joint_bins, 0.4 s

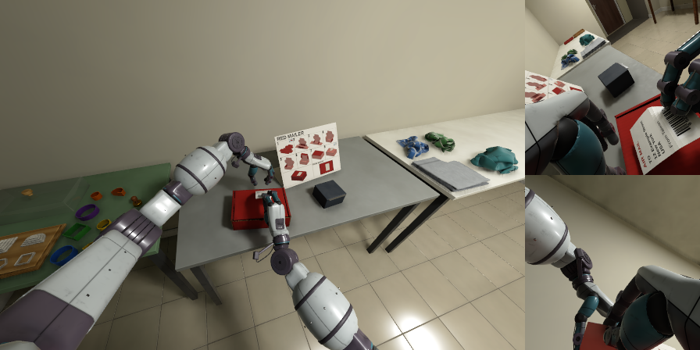R joints 14 19 -35 105 65 35 -44, 643 -14 945, 94 29 -21, 26 -15 95, 0, tips 21 51 152, 30 66 154, 6 68 154. L joints 65 21 -47 76 72 -74 -42, 770 5 920, -1 -1 -100, -22 98 0, 35, tips 21 -30 153, 30 -86 155, 6 -86 154. Torso joints 535. Base. Head 0 42. Camera 155 0 1519, 74 0 -67, 0 -100 0

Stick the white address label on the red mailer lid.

128 127 127 125 126 131 129 1 128 128 128 128 128 128 128 128 128 127 128 127 133 125 129 134 77 128 128 128 128 128 128 128 128 128 128 128 128 128 128 128
